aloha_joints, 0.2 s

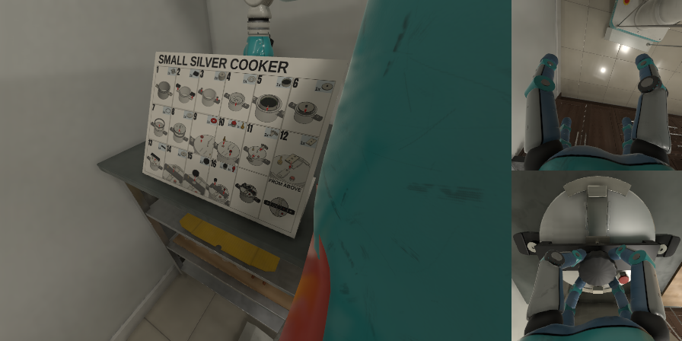R joints 31 88 -34 87 91 -85 -134, 403 -581 168, 0 -1 -100, -77 64 0, 47, tips 0 -29 123, 31 0 123, 0 32 123, -30 0 123. L joints 61 81 -70 139 -98 79 -48, 301 298 148, 0 0 -100, -50 -87 0, 126, tips 0 73 123, 73 0 123, 0 -73 123, -73 0 123. Torso joints 506. Base. Head -60 38. Camera 119 -75 292, 39 -68 -62, -87 -50 0
[1.066, 1.413, -1.226, 2.423, -1.719, 1.371, -0.834, 1.00, 0.000, 0.073, 0.123, 0.073, 0.000, 0.123, 0.000, -0.073, 0.123, -0.073, 0.000, 0.123, 0.544, 1.536, -0.594, 1.517, 1.580, -1.485, -2.337, 0.38, 0.000, -0.029, 0.123, 0.031, 0.000, 0.123, 0.000, 0.032, 0.123, -0.030, 0.000, 0.123, 0.506, 0.000, 0.000, 0.000, -1.046, 0.662]

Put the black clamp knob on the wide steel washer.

[1.066, 1.413, -1.226, 2.423, -1.719, 1.371, -0.834, 1.00, 0.000, 0.073, 0.123, 0.073, 0.000, 0.123, 0.000, -0.073, 0.123, -0.073, 0.000, 0.123, 0.543, 1.534, -0.595, 1.519, 1.577, -1.483, -2.333, 0.26, 0.000, -0.015, 0.119, 0.013, 0.002, 0.117, 0.003, 0.013, 0.117, -0.014, 0.002, 0.118, 0.506, 0.000, 0.000, 0.000, -1.044, 0.663]
